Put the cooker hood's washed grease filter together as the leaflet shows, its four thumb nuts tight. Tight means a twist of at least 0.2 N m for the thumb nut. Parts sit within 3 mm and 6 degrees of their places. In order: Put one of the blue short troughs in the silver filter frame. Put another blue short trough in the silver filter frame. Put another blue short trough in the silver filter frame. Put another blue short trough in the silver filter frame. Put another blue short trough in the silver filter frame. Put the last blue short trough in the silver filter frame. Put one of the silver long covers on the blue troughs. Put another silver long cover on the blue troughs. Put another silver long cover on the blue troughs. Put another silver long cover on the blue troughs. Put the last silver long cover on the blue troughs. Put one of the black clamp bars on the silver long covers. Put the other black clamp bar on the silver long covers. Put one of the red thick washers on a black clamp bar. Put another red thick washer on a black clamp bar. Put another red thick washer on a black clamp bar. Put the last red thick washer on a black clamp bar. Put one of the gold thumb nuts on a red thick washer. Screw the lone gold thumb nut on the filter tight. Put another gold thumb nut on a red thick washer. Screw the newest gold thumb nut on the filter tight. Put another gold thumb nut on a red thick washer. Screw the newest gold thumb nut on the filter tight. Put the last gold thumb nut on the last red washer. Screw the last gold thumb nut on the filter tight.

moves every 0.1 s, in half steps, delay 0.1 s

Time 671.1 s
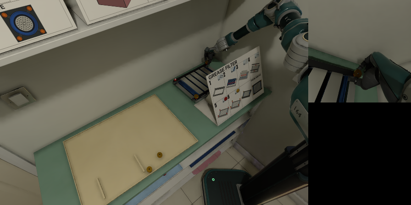C549 R584683506500600501468499595011t515528624i515564626m506543573r490541565l479539558e630573441

Rt501513497i502485496m500500497r500500497
Rm500500497r500500497l501500498
Rm500500497l500500498
Rm500500497r500500497l500500498
hold
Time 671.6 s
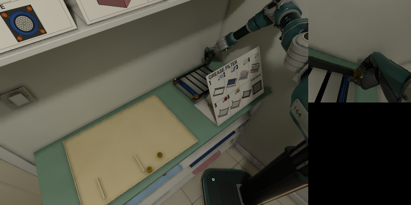C549 R584683506500600501468499595010t515528624i515564626m507544568r490540561l479539555e631573441

Rm500500497r500501497l500500498
hold
Rm500500497l500501498
Rm500501498r499501498
hold
hold
Rm500501499r500502499l500501499
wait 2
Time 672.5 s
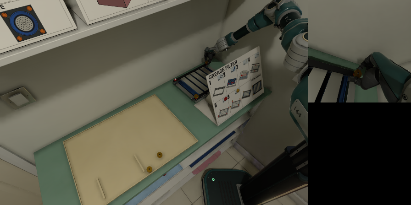C549 R584683506500600501468499595011t515528624i515564626m507545563r490543556l478541551e631573441

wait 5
R502500496500508500500
R502500496500520500500
R500498496500528500500
R500498496500530500500
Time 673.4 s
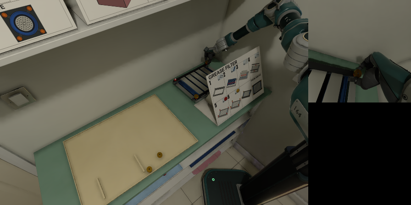C549 R584683506500600501474499597011t515529624i515564626m507545562r490543556l478541551e630574441

R502498498500532500500
R502498498500532500500
R502498496500532498500t506513496
R502498496500532498500
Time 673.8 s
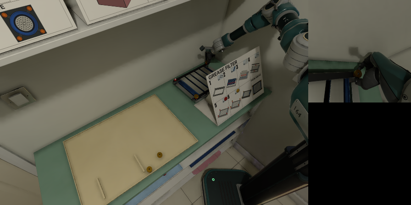C549 R583683506499600501497499600011t512528624i516563626m507545562r490543556l478541551e628574441

R502498498500532500500
R500496496500488500500
Rt509513497i501487496
hold
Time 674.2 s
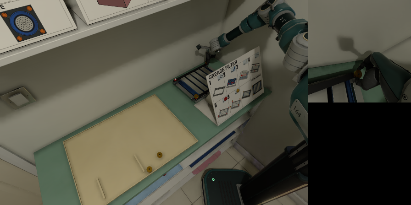C549 R583683506500600501508499600011t511528624i516562626m507545562r490543556l478541551e625574442

hold
hold
R500498496500500500500t504507499i501494498
Rt501500500i501500500
Rt500499500i500501500
